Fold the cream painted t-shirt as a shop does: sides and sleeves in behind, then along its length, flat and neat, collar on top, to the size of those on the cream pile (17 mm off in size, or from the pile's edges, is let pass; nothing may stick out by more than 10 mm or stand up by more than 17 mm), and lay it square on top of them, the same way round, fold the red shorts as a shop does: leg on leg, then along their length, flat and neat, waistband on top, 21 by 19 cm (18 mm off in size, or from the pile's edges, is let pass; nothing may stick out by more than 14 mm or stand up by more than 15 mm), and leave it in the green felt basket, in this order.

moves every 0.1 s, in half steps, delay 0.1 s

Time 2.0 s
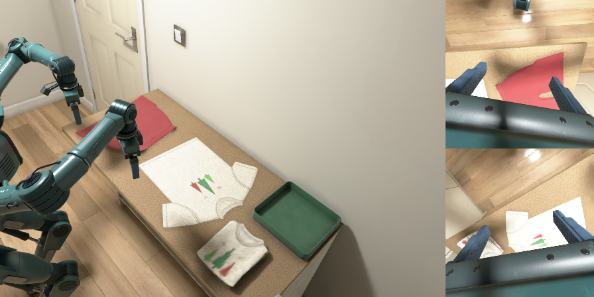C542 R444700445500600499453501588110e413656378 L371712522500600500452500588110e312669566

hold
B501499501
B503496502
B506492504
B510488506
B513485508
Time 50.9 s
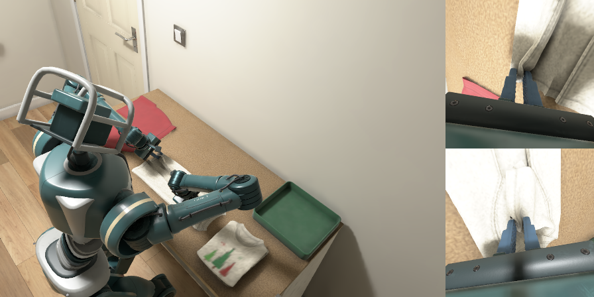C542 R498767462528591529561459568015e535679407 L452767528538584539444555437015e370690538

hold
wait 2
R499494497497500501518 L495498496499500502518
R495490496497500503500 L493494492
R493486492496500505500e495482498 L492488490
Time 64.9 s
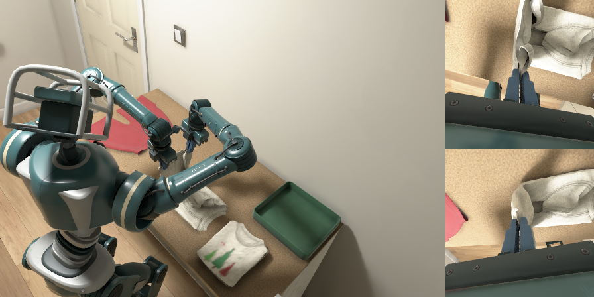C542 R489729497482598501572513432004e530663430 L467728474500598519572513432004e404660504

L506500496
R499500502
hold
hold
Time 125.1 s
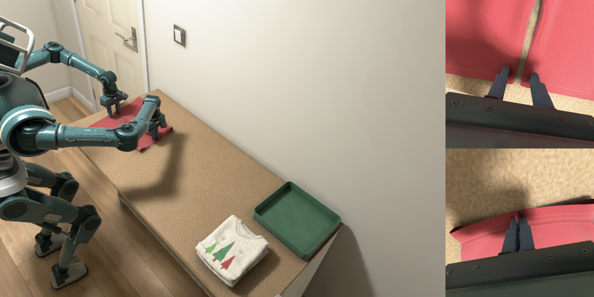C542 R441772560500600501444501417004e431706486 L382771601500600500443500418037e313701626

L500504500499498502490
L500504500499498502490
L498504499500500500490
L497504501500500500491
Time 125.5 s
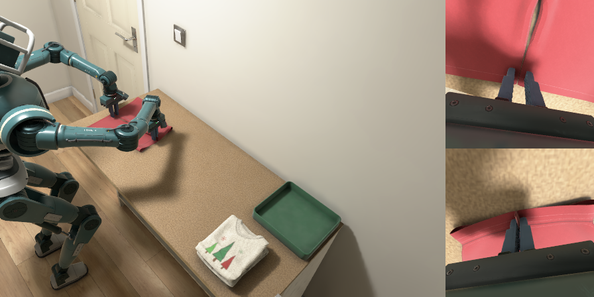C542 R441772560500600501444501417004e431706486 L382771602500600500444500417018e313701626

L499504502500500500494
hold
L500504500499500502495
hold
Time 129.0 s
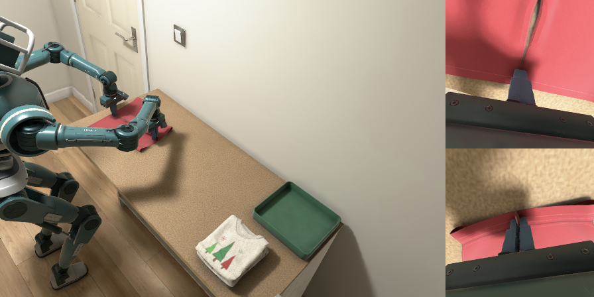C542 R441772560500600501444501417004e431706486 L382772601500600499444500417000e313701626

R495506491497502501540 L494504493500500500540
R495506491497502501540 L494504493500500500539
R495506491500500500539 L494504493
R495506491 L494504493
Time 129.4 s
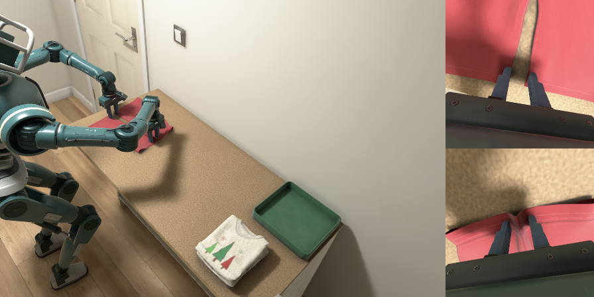C542 R440772559500600500443500418036e431705485 L381772600501600500444500417035e313700626

R496506494 L495504496
hold
L498504499
hold
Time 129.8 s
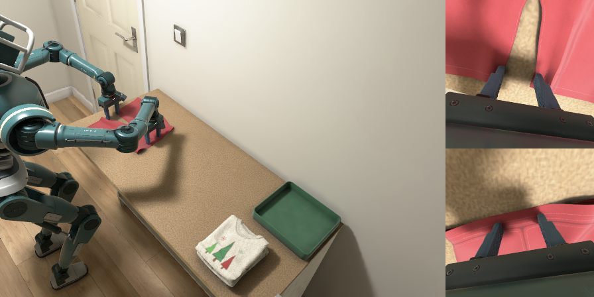C542 R440772558500600501443501418061e431705484 L381771599501600500444500417051e313700626

hold
R499490497 L498488499
R499474497 L498472499
R500460500 L499460502
R499456502 L500458504500502500500
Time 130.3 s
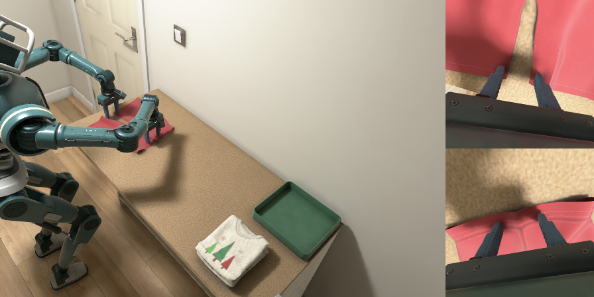C542 R439768558500600500443500418062e432704483 L381768599500600500444500417052e312699627

R499458508500504500500 L500458515502504501500
R500458515500506500500 L502458529500506500500
R500460524500506500500 L503462547500506500500
R499462530500506500500 L502464564500506500500
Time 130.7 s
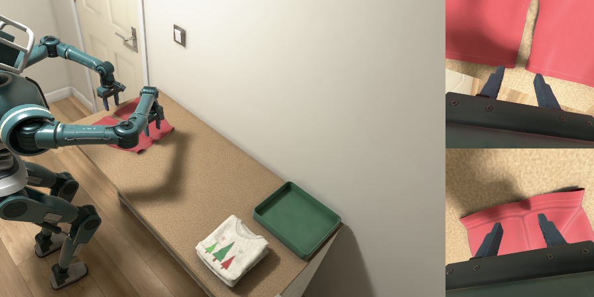C542 R439759560500600500441501419062e432700484 L381758604500600500441500419052e311695627

R499468537499506502500 L502470578500506500500
R500472539500506500500 L504474583500506500500
R500480539500504500500 L503480580
R500484535500504500500 L503486572500504500500
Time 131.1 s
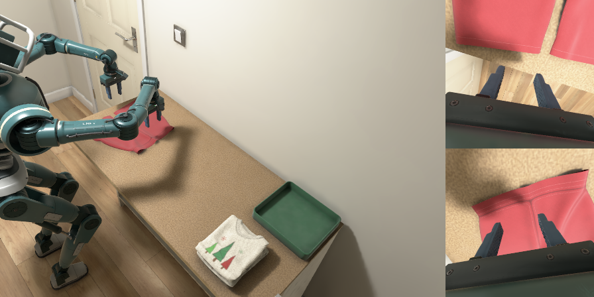C542 R439752568500600500437500422062e430697492 L381752621500600499437500422052e307692629

R499492522 L500494544
R499498506 L500498515
hold
hold
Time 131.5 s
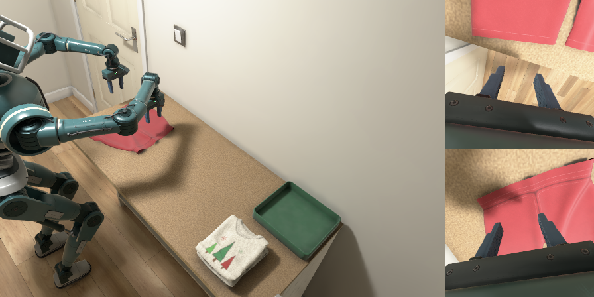C542 R439751572500600500436500423062e428696497 L381750628500600499436500423052e306692629

hold
B507495506
B517487514
B526479522
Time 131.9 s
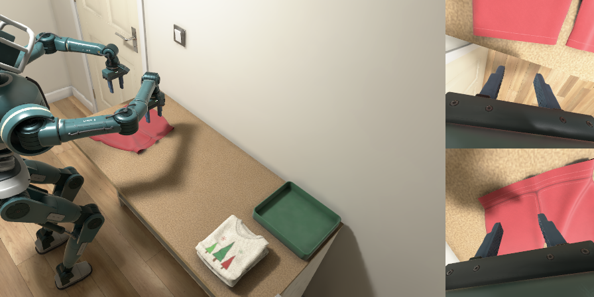C542 R441750574500600500438500422062e433696500 L382750630500600500438500422052e308692629

B530477525
B527479523
B518486515
hold
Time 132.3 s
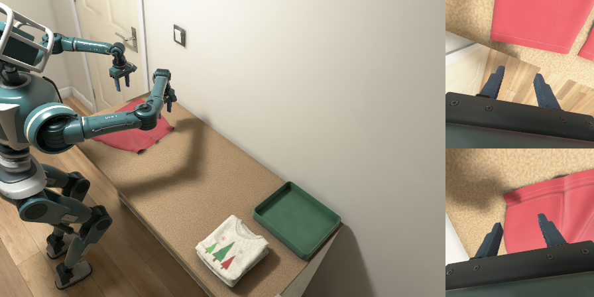C542 R451751583500600500443500418062e445696507 L388751635500600499443500418052e313692630

hold
hold
hold
hold
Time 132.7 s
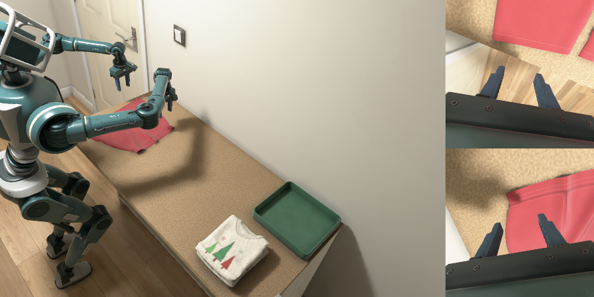C542 R451751584500600500443500418062e447696509 L388750635500600500443500418052e314692630

hold
R504510500497502501478 L521510503497502501488
R512522499494504504500 L542522508494504504500
R518530499491506505500 L557530510493506506500
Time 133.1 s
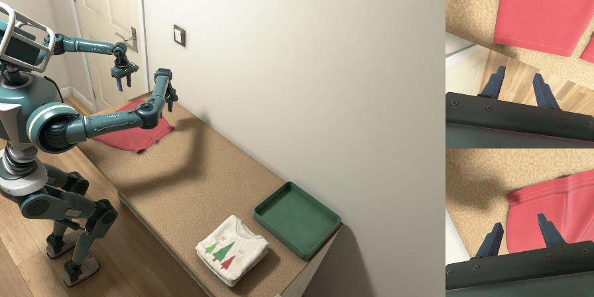C542 R452752584499600499442499418056e446696509 L391752636499600498442498418045e316692629

R518530499490506507500 L562530513493506506500
R516528498493506506500 L559528511493506506500
R514524498494504504500 L549524509494506504500
R509512500 L529514504
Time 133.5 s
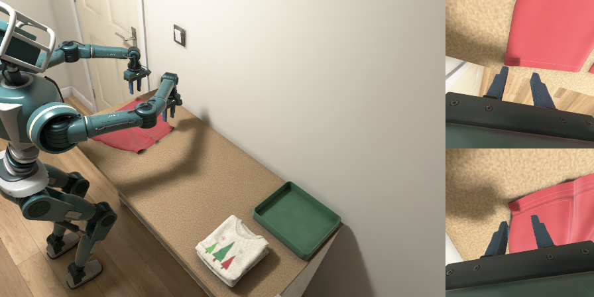C542 R456758583495600493439491421040e444699513 L404758639494600492439490421040e334696622

hold
R500500500500502500500
hold
hold
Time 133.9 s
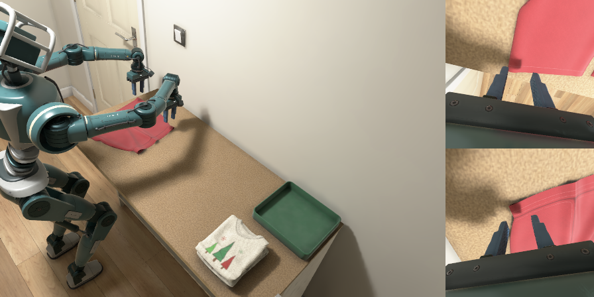C542 R456759583494599492438490422040e443700515 L406759639494599491438490422040e339698618

R504512495501494498500 L502512501
R510526493503488499500 L502526501503500499500
R511536494503484499500 L502536501
R509536495503484499500 L501536503503500499500
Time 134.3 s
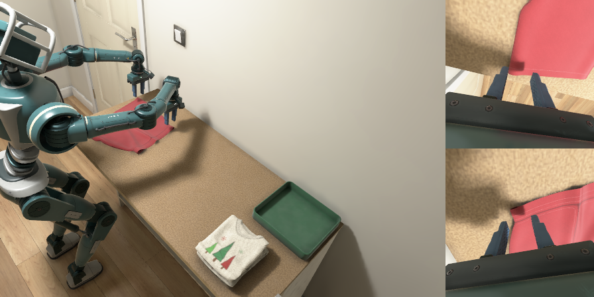C542 R458764582495600492444491417040e443702513 L406764639495600493438491422040e340700618

R503534497503490499500 L502534501
R501532498 L500532500
R500528500 L500526500
R500520500 L498518499
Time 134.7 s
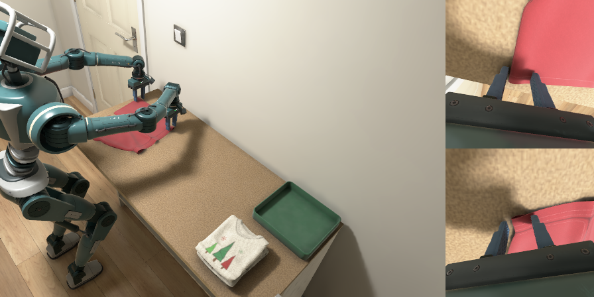C542 R458770582496600493448492415040e443705513 L406770640495600494438492422040e340703617

R500512500
hold
hold
R497504497500500500460 L497506497500500500460
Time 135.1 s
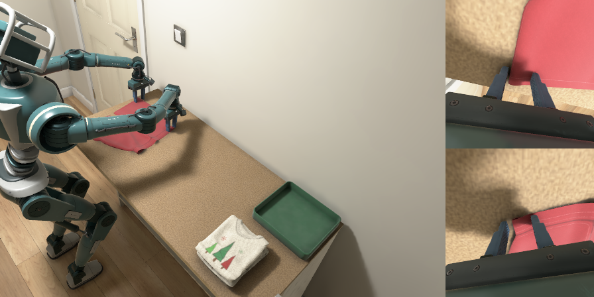C542 R458772582496600494448492415040e443706513 L406771640495600494438492422040e340704617

R496504494 L494506493
R493504490 L492504490
R495502491 L492504490
R498504495
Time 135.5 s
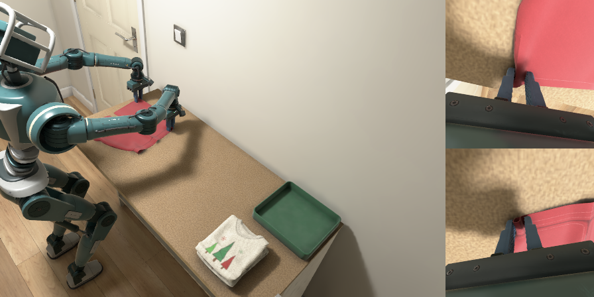C542 R457772581496600494448493415013e444706512 L405771638495600494438493422015e338704618

hold
hold
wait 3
R502496501501500498500 L499488502503500499500
R504488502503500497500 L501470503503500497500
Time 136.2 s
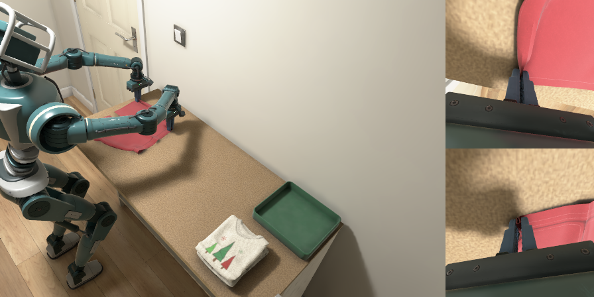C542 R457772580496600494448493415008e444706511 L405771638495600494438492422003e338704619

R505480504506500496500 L501456503504500495500
R506474505506500496500 L500450500507500494500
R506472505506500496500 L501446498507500494500
R506470507509500495500 L503442499507500494500
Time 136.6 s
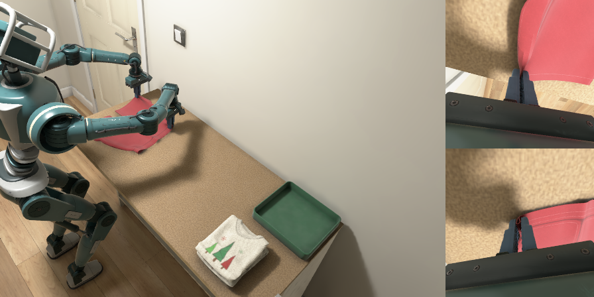C542 R458768581499600498448497415008e446704509 L405763638498600498438497422003e334699621

R506468507510500493500 L503438499507500494500
R506468507509500495500 L501436498507500494500
R505468509509502495500 L502434496510498493500
R506466507510502493500 L502434496510498493500
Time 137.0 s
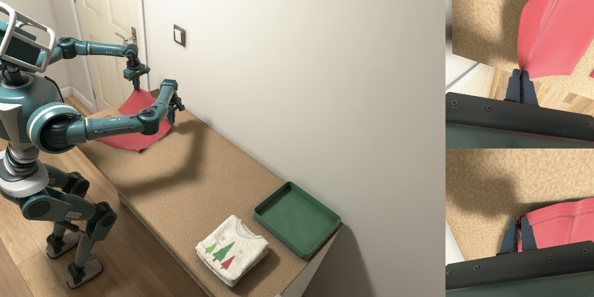C542 R459762583503600504448505415008e447701506 L406750638503600503438505422003e330692624

R506466507510500493500 L502434496510500493500
R506466507510500493500 L502436495510500493500
R506468507510500493500 L502438495508498493500
R506470507509502495500 L502440495508498493500
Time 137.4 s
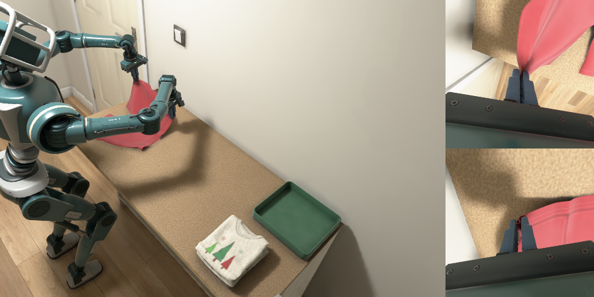C542 R460754584507599511448514416008e449698503 L406736636508599511439514422003e327685625

R504472506509502495500 L503444493507500494500
R505472504509500495500 L503450493507500494500
R503476503506500496500 L502456495507500494500
R503480503506500496500 L502462496506500496500
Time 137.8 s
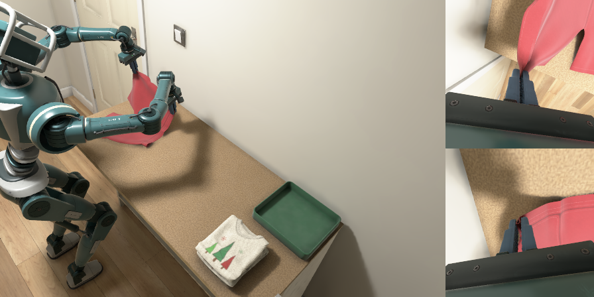C542 R461748586511598518448521417008e450696501 L407723635513598517441521422003e326679624

R501488503 L502478496
L501492498
hold
hold
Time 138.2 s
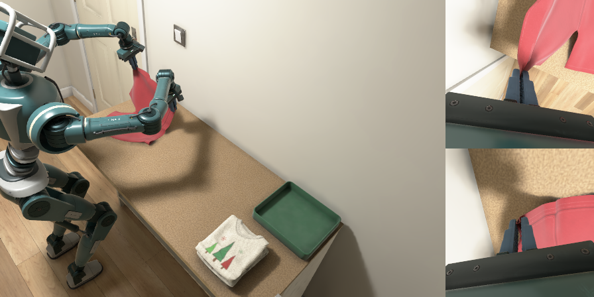C542 R462745586513597521448525418008e450695500 L407718634514597519441524423003e325676624

hold
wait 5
R494500495 L489504491501498498500
R488502488501500498500 L477506479503496499500
R486502483 L470508473503496499500
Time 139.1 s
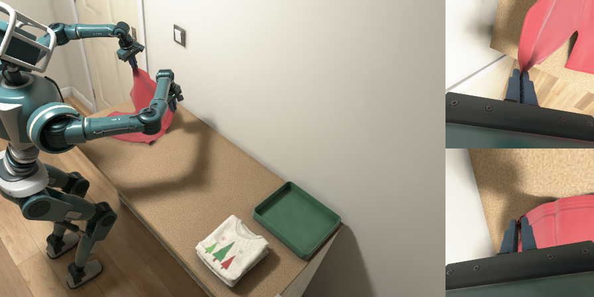C542 R461745586513597521449524418008e450695499 L406719634515597519442524423003e324676624

R484500482503500499500 L469508471
R484502482 L468512470501498498500e472494509
R483502479503498499500 L467512467503496499500
R482504477 L466512465503496499500
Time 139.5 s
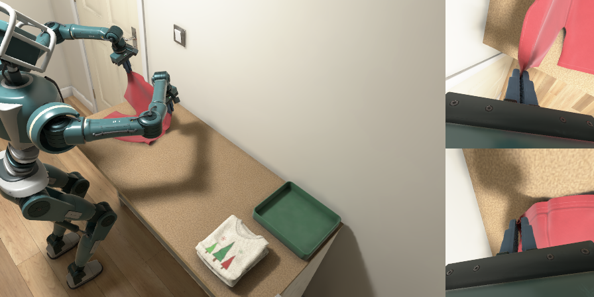C542 R458745582514596523449527418008e452695494 L400721627515596521444526422003e318676627

R484504477501500498500 L466512463501496498500
R484504477501500498500 L467514461501496498500
R480504476503498497500 L466516458503496499500
R481506474 L465516456503498497500
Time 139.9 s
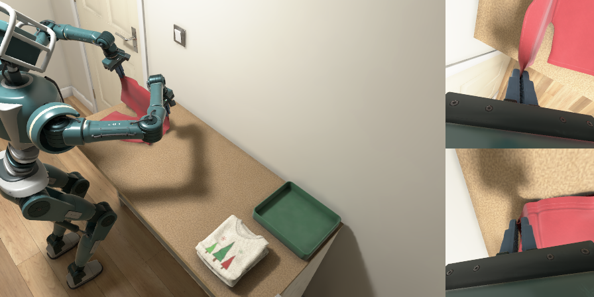C542 R454746577515596524450528418008e453696489 L392723619516596524447529420003e312676628

R482506472503500497500 L467516452503498497500
R484508473505500498500 L468518450503500497500
R482512472505500498500 L469520451505500498500
R482514472505500498500 L469524451505500498500
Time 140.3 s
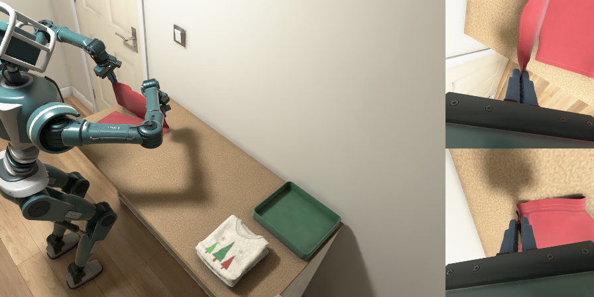C542 R450747571517595528451532419008e454697482 L385727609518595527448532421003e309677629

R484514473506500496500e501498470 L469528453505500498500
R485516476507500494500e500502465 L469532453505500498500
R485516476507500494500e499510469 L469536453506500496500
R485520476509500495500e498512466 L470538454506500496500
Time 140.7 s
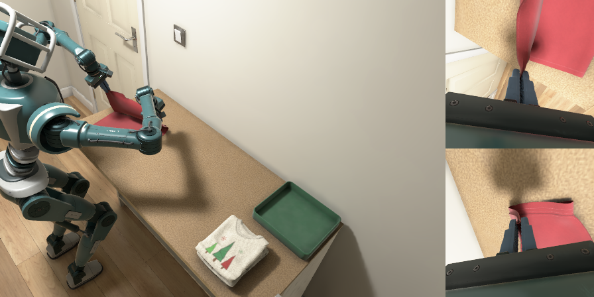C542 R446750565520593532452538421008e454698474 L379733598520593531449537422003e310678629

R486522478509500495500e498512466 L473540457506500496500
R488520479507500494500e497510472 L474542460504500495500
R487522481506500496500e497508479 L474544464503500497500
R489522482505500498500 L477542468503500497500
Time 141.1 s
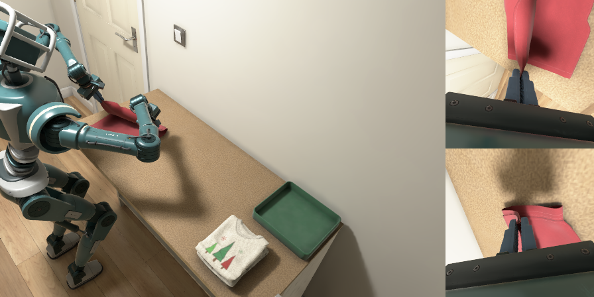C542 R443755560523590538454545423007e454701468 L373742588523591535450542424003e316681628

R489522482503500497500 L481544469503500497500
R490522482503500497500 L482544472503500497500
R491520485503500497500 L483544475503500499500e534522489
R492520488503500499500 L486542478503500499500
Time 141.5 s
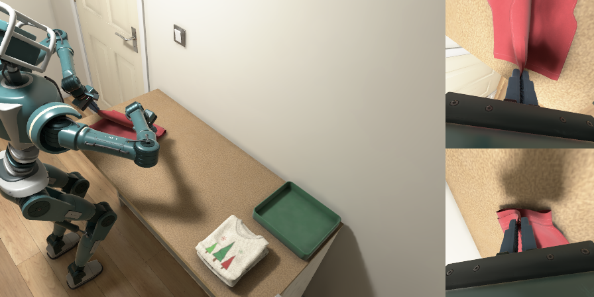C542 R441760556525588541455548425007e453703463 L368752582525589537451545425003e322687627

R493520490 L489540482503500499500
R495518491501500498500 L490538484
R495518491 L491538487
R496516494 L492536488
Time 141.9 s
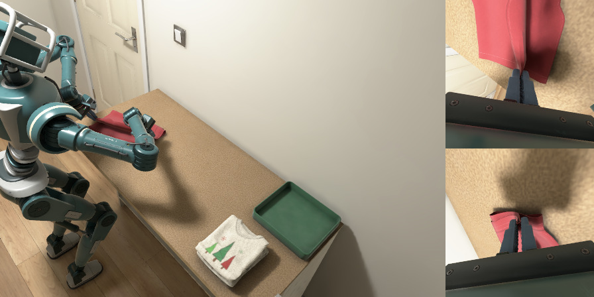C542 R439764554526587543455550426007e452705461 L366760577526588539452547426003e329692624

R497514497 L493532490
R499508497 L495518496
L498506499
hold
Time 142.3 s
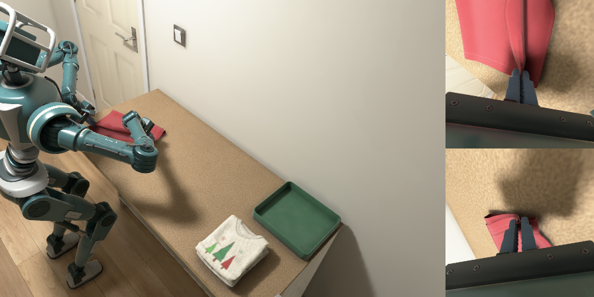C542 R439767553526587543455550426007e452706461 L364767575526588539451547426003e331697623

hold
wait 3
R500500500500500500516 L500500500502500501515
hold
hold
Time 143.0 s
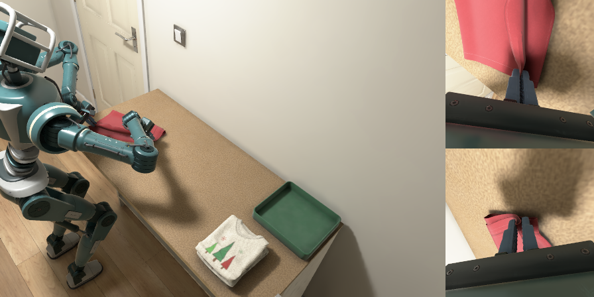C542 R439767553526587543455550426015e452706460 L364767575526588539451547426007e331697623

hold
hold
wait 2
R494492493499500502500 L497490497495500502500
R491484485497500503500 L493478490489500506500
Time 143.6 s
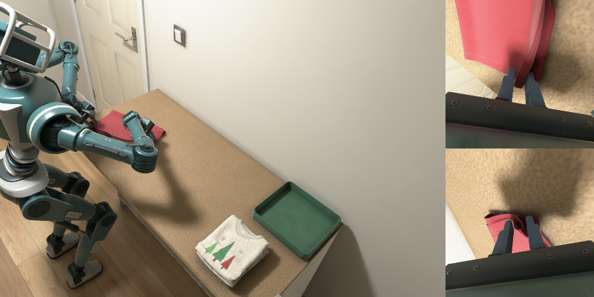C542 R439767553526587543455550426023e452706460 L364767575525588539451547426018e331698623

R489474482491500505500 L492470488484500510500
R487468481488500508500 L493466490480500515500
R487462481482500511500 L495460491475500517500
R489454482476500515500 L495454491471500520500
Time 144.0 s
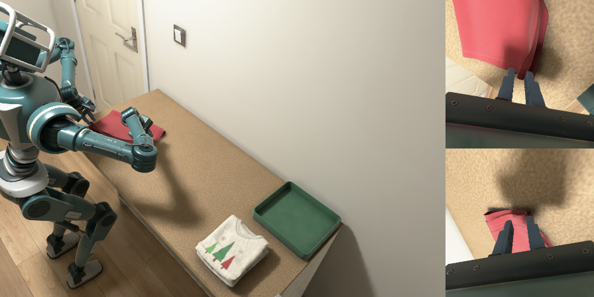C542 R436762549523590538454544423023e452703459 L363761573519594529448534422018e326694626

R491454487472500518500e507468532 L498450499472500518500
R494458493472500518500e508470536 L504448506478500514500
R498462499475500517500e507474538 L509452513483500512500
R501468503478500514500 L512458517487500509500
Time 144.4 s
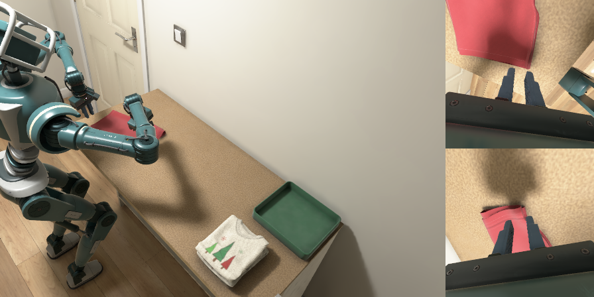C542 R434751546510598517449520416023e454696467 L363749573505600508445510417018e316687629

R501482503 L506476511491500505500
L503492503
R500500500500500500500
L500500500
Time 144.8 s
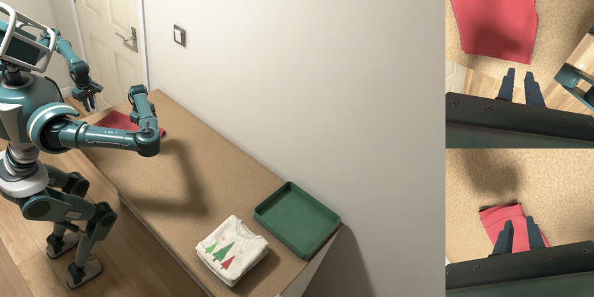C542 R435748546506599509448511415023e454694469 L364744575502600503445504417018e314686630

R500500500500498500521
R501502503500492500500
R503504503500484500500
R505506504500480500500
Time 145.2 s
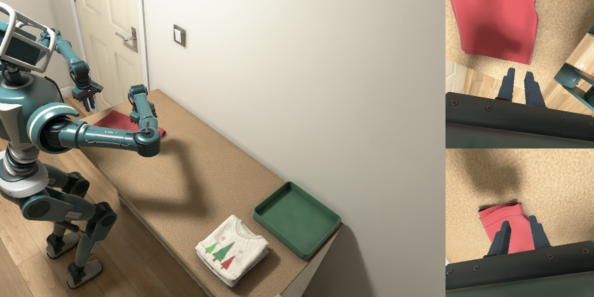C542 R435748547505599509451511414038e454695469 L364744575502600503445504417018e314686630

R505506504500478500500
R502506505502474501500
R501506507502472501500
R504506506502472501500
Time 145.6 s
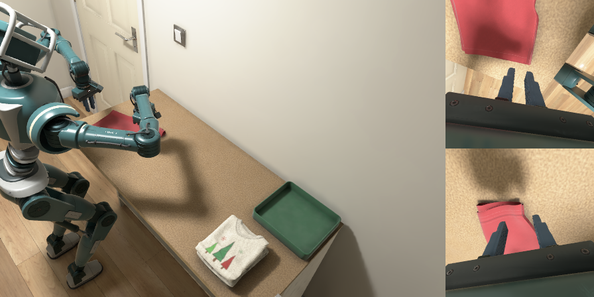C542 R435749548503599511466511406044e454695469 L364744575502600503445504417018e314686630

R504506506503470499500
R506506507501470498500
R506508507500468500500
R504508506502466501500
